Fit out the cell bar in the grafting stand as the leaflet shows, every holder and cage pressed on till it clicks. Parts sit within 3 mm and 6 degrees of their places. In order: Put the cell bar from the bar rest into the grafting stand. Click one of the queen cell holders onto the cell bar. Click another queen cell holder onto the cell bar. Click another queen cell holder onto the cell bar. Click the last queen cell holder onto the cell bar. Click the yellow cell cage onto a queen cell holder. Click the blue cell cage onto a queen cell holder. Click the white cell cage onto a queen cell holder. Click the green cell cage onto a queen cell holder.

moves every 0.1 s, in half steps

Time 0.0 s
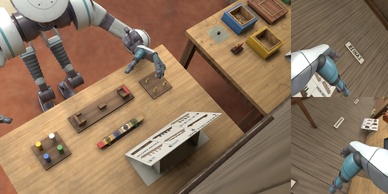C561 R406760338588496452452497412119t521487652i530630654m506630655e327870388 L538773425474487404408534520119t521513652i530370654m506370654e545882550

hold
B495500500
B482500500
B470500500
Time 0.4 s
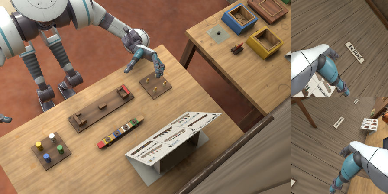C561 R404761341588497452452497412119t521487652i530630654m506630655e326870390 L536774427474487404408534521119t521513652i530370654m506370654e543882552

B468500500
B477500500
hold
hold
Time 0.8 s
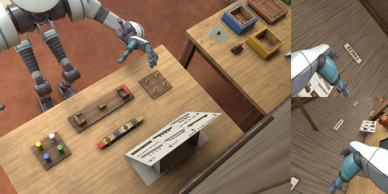C561 R398759350588496452452497412119t521486652i530630654m506630655e320870399 L530773436474487404408535520119t521514652i530370654m506370654e537882561

hold
hold
hold
hold
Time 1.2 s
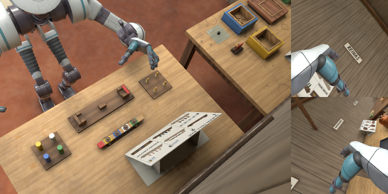C561 R398760349588496452452497412119t521486652i530630654m506630655e320870398 L531773435474487404408535520119t521514652i530370654m506370654e538882560

hold
hold
hold
hold
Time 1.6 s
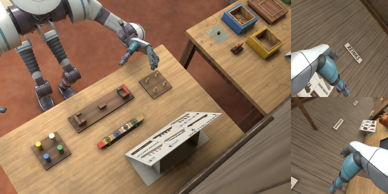C561 R399760348588496452452497412119t521486652i530630654m506630655e320870398 L531773435474487404408534520119t521514652i530370654m506370654e538882560

R511500500t500503501i500497501m500497500
R528504496502498504500t500506501i500494501m500493500
R554510498503494508500t500509501i500491501m500490500
R575516501506490514500t500510500i500490500m500489500
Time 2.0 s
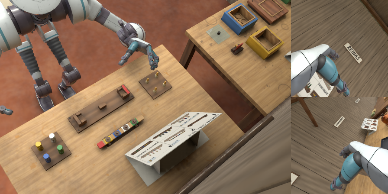C561 R407762348589501455455496411107t522494653i530621655m506622654e322868396 L531773435474487404408534520119t521514652i530370654m506370654e538882560

R592524506511484521500t500510500i500490500m500489500
R601530511512480528500t500511500i500490500m500490500
R604536517513478533500t500511500i500490500m500490500e521442457
R604540523513476536500t500511500i500489500m500489500e527440456
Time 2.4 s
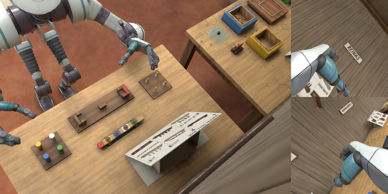C561 R429770352592524469469497405080t522508653i530608655m506609654e327858387 L531773435474487404408534520119t521514652i530370654m506370654e538882560

R603544524512474541500t500511500i500489500m500489500e539444457
R603546524510472542500t500511500i500489500m500489500
R602546526509470544500t500510500i500489500m500489500
R603548527506470544500t500509500i500495500m500495500
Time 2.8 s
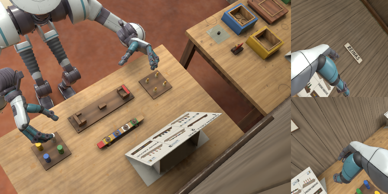C561 R451781358584553490490497401054t522520653i530594655m506595655e338847378 L531773435474487404408534520119t521514652i530370654m506370654e538882560

R602550528503472544500t500502500i500495500m500495500
R603550530502472545500t500502500
R602552531499470545500t500500499m500499500
R602554534496470545500t500507499i500494499m500498499e570442477
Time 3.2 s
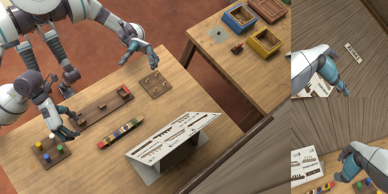C561 R473794365562578506512498401048t522523653i530591655m506592654e357838373 L531773435474487404408534520119t521514652i530370654m506370654e538882560

R602556534495470544500t500502500i500500499m500499500e566430479
R601556536490472543500t500503500i500498499m500498500e567426483
R601560536488472543500t500498501i500503501m500500501e576430488
R599562537486470542500e589446498
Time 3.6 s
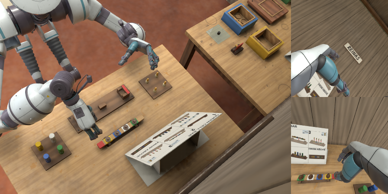C561 R493808372531595509533498406044t522525653i530590655m506591655e372822369 L531773435474487404408534520119t521514652i530370654m506370654e538882560

R598566538485470540500m500501500e604466508
R598568538483472539500e605474516
R594572540482472538500e601478520
R588572540479474535500
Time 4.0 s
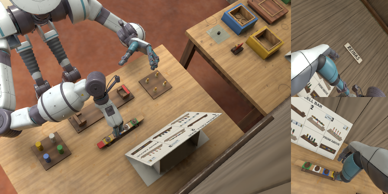C561 R512824380500600500553500415046t521524653i530591655m506591654e394816372 L531773435474487404408534520119t521514652i530370654m506370654e538882560

R574572532480478528500
R556566525484482520500
R532550516491490510500
R513530509496496504500
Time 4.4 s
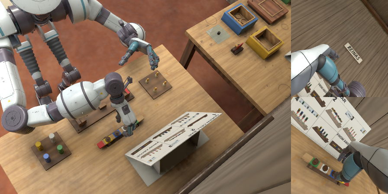C561 R522836384486599490561500421046t522524653i530591655m506592654e408816376 L531773435474487404408534520119t521514652i530370654m506370654e538882560

R503516503
R501508501
R501504501
hold
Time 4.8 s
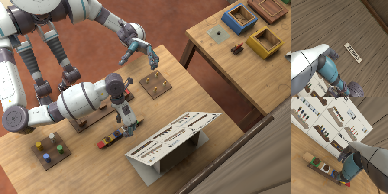C561 R522837384486598490562500421046t522524653i530591655m506592654e408817377 L531773435474487404408534520119t521514652i530370654m506370654e538882560

R500500500500498500500
R500500500
hold
hold
R500508503e496498499
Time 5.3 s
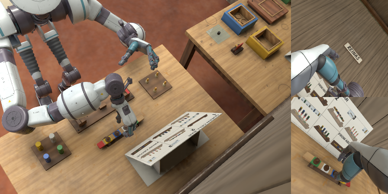C561 R522838384486598489562500422046t522524653i530591655m506592654e408817376 L531773435474487404408534520119t521514652i530370654m506370654e538882560

R499518504500498500500
R497530506
R497540506500498500500
R499544504
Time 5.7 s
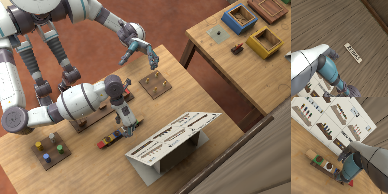C561 R522844386486598489563500423046t522524653i530591655m506592654e407820376 L531773435474487404408534520119t521514652i530370654m506370654e538882560

R499546504
R499542501
R500534500e489514498
R500524500
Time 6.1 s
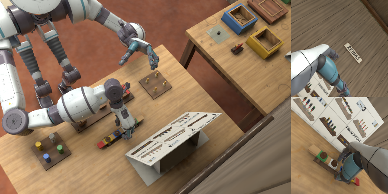C561 R522853386486598489563500423046t522524653i530591655m506592654e405824377 L531773435474487404408534520119t521514652i530370654m506370654e538882560

R500516500
hold
hold
hold
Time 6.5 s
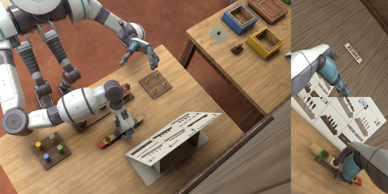C561 R522855386486598489563500423046t522524653i530591655m506592654e405825377 L531773435474487404408534520119t521514652i530370654m506370654e538882560

hold
Rt500503500i500496500m500498500
Rt500506500i500493500m500495500
Rt500506500i500493500
Rt500505500i500493500m500495500
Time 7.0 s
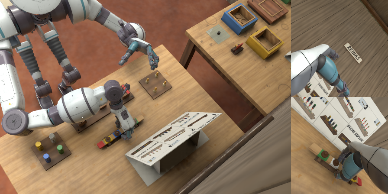C561 R522855386486598489563500423035t522530653i530584655m506587654e405825377 L531773435474487404408534520119t521514652i530370654m506370654e538882560

Rt500505500i500493500m500495500
Rt500505500i500493500m500495500
Rt500505500i500492499m500495500
Rt499500500i500497499m500495500
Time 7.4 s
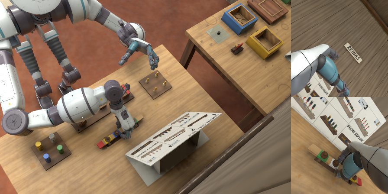C561 R522855386486598489563500423026t522533654i530578655m506581655e405825377 L531773435474487404408534520119t521514652i530370654m506370654e538882560

Rm500495500
Rt500500499i500499499m500495500
Rt500504499i500498500m500500499
Rt501510498i500495499m500499499
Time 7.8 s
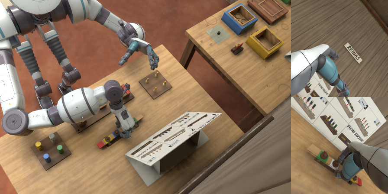C561 R522855386486598489563500423025t521532653i530578655m506578654e405825377 L531773435474487404408534520119t521514652i530370654m506370654e538882560

Rt501515497i500492498m500498499
Rt501517496i500490497m500495499
Rm500495498
Ri499489497
R500492500
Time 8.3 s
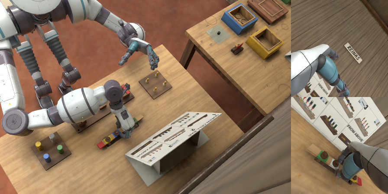C561 R522855386486598489563500423023t521534653i530577655m506578654e405825377 L531773435474487404408534520119t521514652i530370654m506370654e538882560

R500480500500498500500
R496464504500488500500
R492454509500478500500
R486456515500462500500
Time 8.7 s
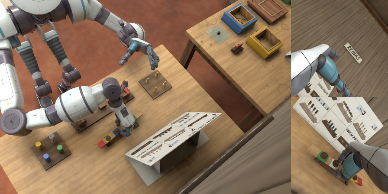C561 R521848387487598488570500428023t521534653i529577655m506578654e404822376 L531773435474487404408534520119t521514652i530370654m506370654e538882560

R482466519500448500500e450486481
R478474521503440500500e443490480
R478476521503438500500e444496484
R478482521503438500500e449502488
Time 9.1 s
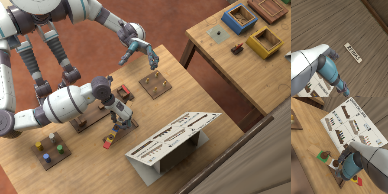C561 R517841391493598483593500464023t521534653i529577655m506578654e393820372 L531773435474487404408534520119t521514652i530370654m506370654e538882560

R478484521503438500500
R478486524503438500500
R478488521501438501500
R478490521501438501500
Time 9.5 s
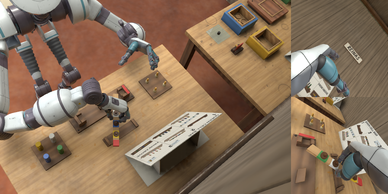C561 R513838396501598482599501510023t521534653i529577655m506578654e384821370 L531773435474487404408535520119t521514652i530370654m506370654e538882560

R478492521501438501500
R478492521503438500500
R481492521503438503500
R481494521503438503500e507502501
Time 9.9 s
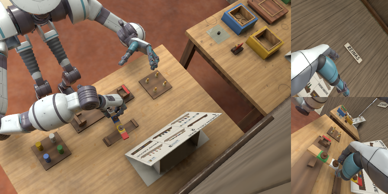C561 R508836401509598484584501554023t521534653i529577655m506578654e382823370 L531773435474487404408535520119t521514652i530370654m506370654e538882560

R480496522501438501500
R478496521500438503500
R481496521500438503500
R481498521502438504500
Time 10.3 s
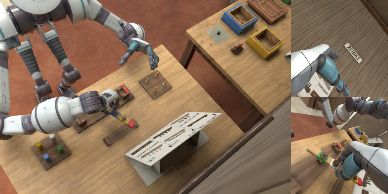C561 R504835406515598489551502586023t521534653i529577655m506578654e386824371 L531773435474487404408534520119t521514652i530370654m506370654e538882560

R481500521502438504500
R481500521500438503500
R481500521500438503500e543494510
R481502521500436503500e543490510
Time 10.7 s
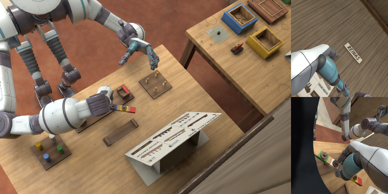C561 R500835410518598497506502600023t521534653i529577655m506578654e394825373 L531773435474487404408534520119t521514652i530370654m506370654e538882560

R481504521500436503500e536476506
R483508522497438503500e528446499
R482510522497440503500e517422494
R482518519500446503500e513428495
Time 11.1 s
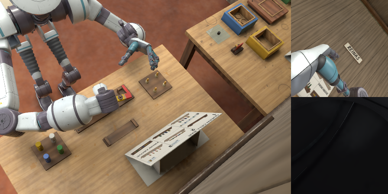C561 R496836416517598505460502592023t521534653i529577655m506578654e399815373 L531773435474487404408534520119t521514652i530370654m506370654e538882560

R485524513500456503500e510444498
R493524507499472501500e506464500
R497518503499488501500e503478500
R499510501e499482499
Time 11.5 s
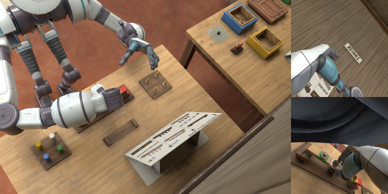C561 R494841418515599508440502580023t521534653i529577655m506578654e400806373 L531773435474487404408534520119t521514652i530370654m506370654e538882560

R499504501500498500500e499482499
R500502500e496488499
hold
hold
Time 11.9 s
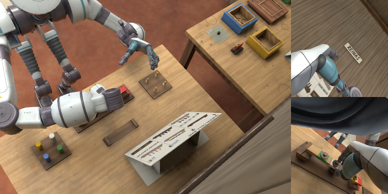C561 R494842418515599508440502580023t521534653i529577655m506578654e400804372 L531773435474487404408534520119t521514652i530370654m506370654e538882560

hold
R499502499504500504500
R499504499507498507500
R499508499506498505500
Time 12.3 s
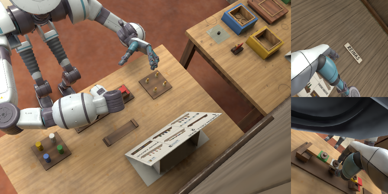C561 R493842418512599512439498579023t521534653i529577655m506578654e401805373 L531773435474487404408534520119t521514652i530370654m506370654e538882560

R500510500503498503500
R500514500
R500516500
R500518500
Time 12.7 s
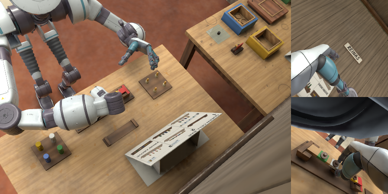C561 R493846418511599513438497579023t521534653i529577655m506578654e401807373 L531773435474487404408534520119t521514652i530370654m506370654e538882560

R500516500
R500514500
R500510500
R500506500
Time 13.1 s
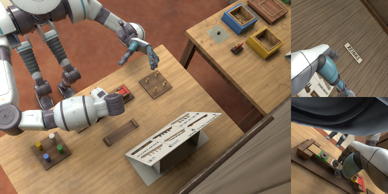C561 R493848418511599513438497579023t521534653i529577655m506578654e401809373 L531773435474487404408534520119t521514652i530370654m506370654e538882560

hold
R500502500
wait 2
Rt501508498i500494498m500498499 Lt500497501i500503501m500503500
R500500500t501500500i500499500m500499500 L500498500t500494501i500507501m500507500
Rt500499500i500501500m500501500 Lt500490501i500510501m500510500
Lt500489500i500510500m500511500
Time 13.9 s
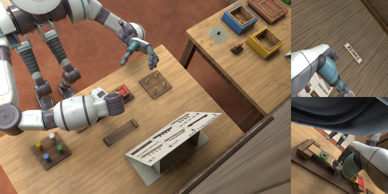C561 R493848418511599513438497579026t521532653i529578655m506579654e401809373 L531773435474487404408534520106t522505653i530380655m506378654e538882560

Rt500499500i500501500m500501500 Lt500489500i500509500m500511500
R500498500i500501500m500502500 Lt500490500i500510500m500511500
R500488500t500495500i500505500m500506500e499486499 Lt500490500i500510500m500511500
R497478497500502500500t500492500i500511499m500509500 Lt500489500i500510500m500511500
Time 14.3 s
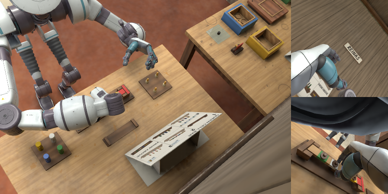C561 R493847418511599513439497579032t521529653i529582655m506583654e401808373 L531773435474487404408534520080t522492653i530392655m506392654e538882560

R488464489500512500500t500492500i500512499m500510500 Lt500489500i500510500m500511500
R477456481501524499500t500496499 Lt500489500i500511500m500511500
R459456468501540499500t500499500i500503500e420482478 Lt500490500i500511500m500511500
R446460456503554497500e390484475 Lt500491500i500511500m500511500
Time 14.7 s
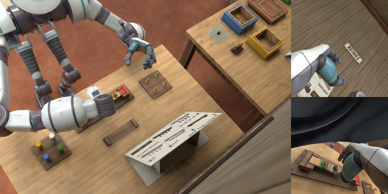C561 R487838412514599510458497591047t521524653i529592654m506591654e391804370 L531773435474487404408534520053t522479653i530406655m506406655e538882560

R438464449504562496500e369488477 Lt500491500i500506500m500505500
R438470449504564496500e362492484 Lt500493500i500506500m500505500
R438476449504564496500e360494493 Lt500499500m500502500
R438478449503564494500e361492503 Lt501492498i500510498m500506499
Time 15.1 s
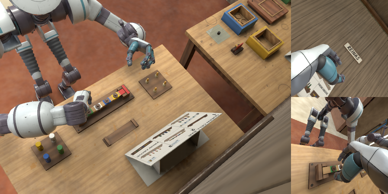C561 R474832401520598503505496600047t521524653i529591655m506591654e362801366 L531773435474487404408534520040t522473653i530413655m506412654e538882560

R437480450501564496500e365492511 Lt500499500i500501500m500501500
R437480450501564496500e369492518 Lt500497500i500502500m500501500
R440484450500562494500e371490525 Lt499502501i500496501m500499501
R440484450500562494500e378486532 Lm500499500
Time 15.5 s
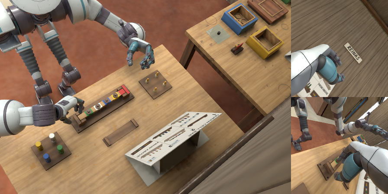C561 R461828390522597492551496586047t521524653i529591655m506591654e334799370 L531773435474487404408535520036t522470653i530415655m506413655e538882560

R440484450500564494500e387486537
R440488450498564496500e388490541 L500500500
R441490451497562494500e400490544
R441490451496562496500e414490543
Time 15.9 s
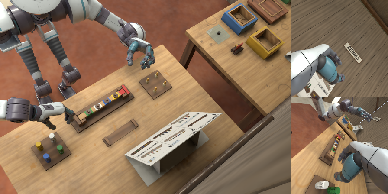C561 R447825378518597481585494552047t521524653i529591655m506591654e311796379 L531773435474487404408535520037t521471653i530414655m506413654e538882560

R441494451497564497500e422494543
R443494450497564497500e432494541
R443498450494562497500e444496538
R444504451494560497500e453500533
